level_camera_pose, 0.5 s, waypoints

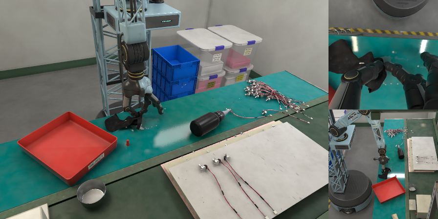R -77 602 761, 3 100 1, 89 -3 46, 0, tips 0 -11 176, 30 94 176, 0 10 178, -30 94 176. Camera 633, 4 61 80, 100 -6 0
R481651440503600501589497546000t500500500i500500500m500500500r500500500

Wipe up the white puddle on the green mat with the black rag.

R484651442t500527485m500458473
